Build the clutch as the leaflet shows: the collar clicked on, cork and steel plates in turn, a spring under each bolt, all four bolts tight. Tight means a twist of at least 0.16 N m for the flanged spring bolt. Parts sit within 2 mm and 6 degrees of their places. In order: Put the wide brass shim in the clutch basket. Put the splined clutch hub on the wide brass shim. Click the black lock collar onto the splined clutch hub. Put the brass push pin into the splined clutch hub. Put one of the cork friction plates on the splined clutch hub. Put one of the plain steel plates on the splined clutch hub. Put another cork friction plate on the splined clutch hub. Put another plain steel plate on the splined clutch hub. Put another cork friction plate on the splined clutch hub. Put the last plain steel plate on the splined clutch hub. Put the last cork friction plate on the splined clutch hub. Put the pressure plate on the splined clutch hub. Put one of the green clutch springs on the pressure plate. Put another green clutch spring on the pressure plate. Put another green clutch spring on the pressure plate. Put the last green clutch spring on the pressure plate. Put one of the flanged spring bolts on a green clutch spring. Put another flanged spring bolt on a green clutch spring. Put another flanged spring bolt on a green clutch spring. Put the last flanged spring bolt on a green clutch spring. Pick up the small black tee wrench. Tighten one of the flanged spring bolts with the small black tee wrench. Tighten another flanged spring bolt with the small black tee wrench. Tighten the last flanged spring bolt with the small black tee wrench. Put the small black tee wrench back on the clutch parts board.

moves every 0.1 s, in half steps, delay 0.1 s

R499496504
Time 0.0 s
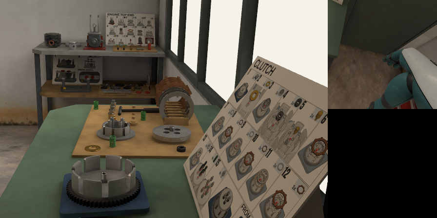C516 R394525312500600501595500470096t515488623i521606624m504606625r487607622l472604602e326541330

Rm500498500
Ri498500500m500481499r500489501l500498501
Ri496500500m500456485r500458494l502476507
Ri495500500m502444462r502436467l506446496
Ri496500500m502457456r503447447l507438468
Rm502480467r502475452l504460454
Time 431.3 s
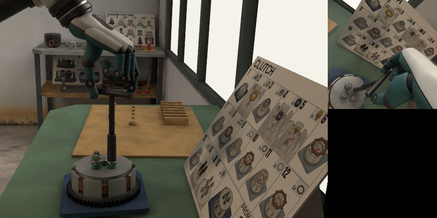C516 R475539417501600503598500480029t515516625i515577626m506544574r490540566l478539559e378523427

R494498501516624490500
R493498502513622487500t500501499
R495496503510622485500
R493496505504618482500
R495498506501616483500
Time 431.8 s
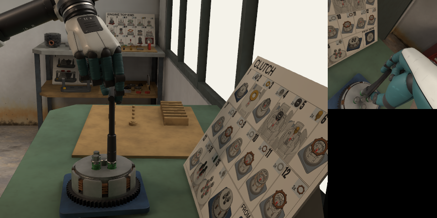C516 R475539417519598506528500404028t515517624i516577625m506544574r490540566l478539559e384519444

R495494506499574492500t501504500i500497500
R499488502499490504500t501510499i500492499m500500497r500500497l501500498
R500484497499420514500t502515498i501487498
R498482496496388518500t500497501i499502501m500499500r500500499l501500500
R498478499493380518500m500500502r500500502l500500502
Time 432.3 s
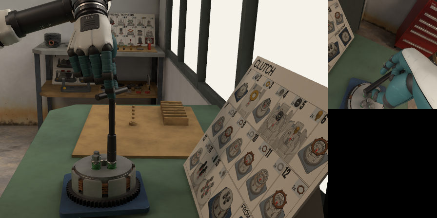C516 R475538417519598504522500402013t516527623i516568624m506544571r490540564l479539557e383520442

R502480501489378517500
R505482504484376513500i500503500
R503486505483376509500m500500501
R499488507482376506500
R498490506483374502500
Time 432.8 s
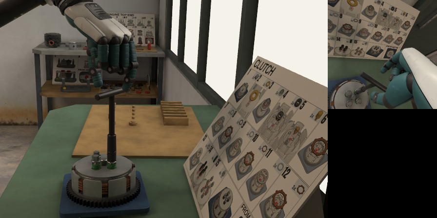C516 R475534417501600502597500474028t515517625i515576625m506544574r490540566l479539560e380521425

R496494505483374499500
R495496503484378495500
R495496503486382492500
R493496502490384487500
R493498499491384485500
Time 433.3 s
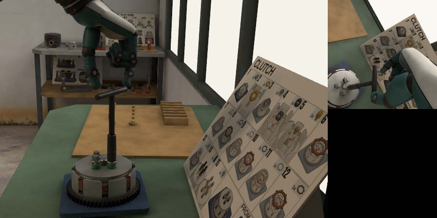C516 R475534417510599490568501573028t515517625i515576625m506543574r490540566l479539560e384514409

R493512499496392486500
R494528498498398486500
R496530499500430490500
R498516503502506501500
R499504504501574511500
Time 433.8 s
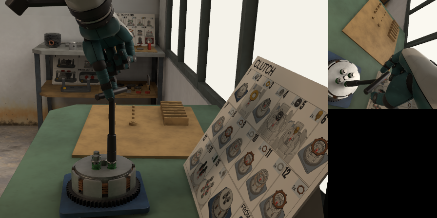C516 R475539417525597501496500600028t515517625i515576625m506543574r490540566l479539560e390507408

R498498503503606515500
R501494506506612515500
R502494504510614513500t500500499
R505496504514618511500
R502496501515620507500
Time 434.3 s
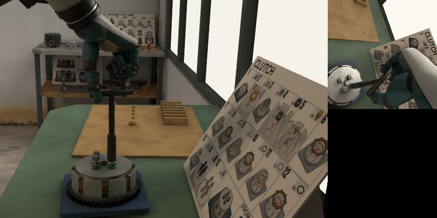C516 R475539417506599491578501562028t515517625i515577625m506543574r490540566l479539560e380518413

R500496500516624505500
R498496499517624501500t501500500
R498496499518624497500
R496498499516626492500
R494498501514626488500
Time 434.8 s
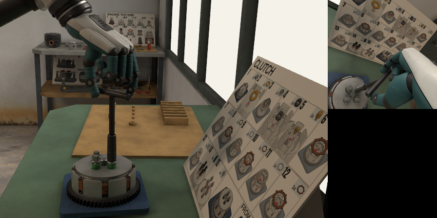C516 R475539417502600506591500459028t515517624i515576625m506543574r490540566l479539560e378523431

R495496503511624486500
R493498505508620486500
R493496505505618484500
R495498506501618483500t500501501
R495494506499574489500
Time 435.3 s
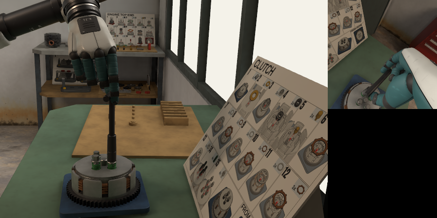C516 R475539417523597502507500400028t515517624i515577625m506543574r490540566l479539560e387517446

R498488503498488503500
R500484497499418514500
R499480494496390518500
R500478497493382518500t500500499
R502480501489378517500
